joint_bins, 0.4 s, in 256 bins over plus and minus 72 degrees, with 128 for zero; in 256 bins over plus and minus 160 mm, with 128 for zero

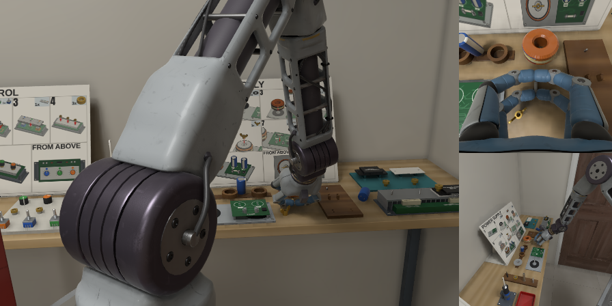R joints 2 43 119 127 32 -69, 914 82 22, 59 40 -70, 56 -83 0, 0, tips 19 -6 129, 18 4 129, -18 9 131, -18 -8 131. Torso joints 380. Base. Camera -15 -300 476, 81 49 -32, 51 -86 -2

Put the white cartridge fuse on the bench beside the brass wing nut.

123 114 145 137 126 123 0 128 128 128 128 128 128 128 128 128 128 128 128 128 128 128 128
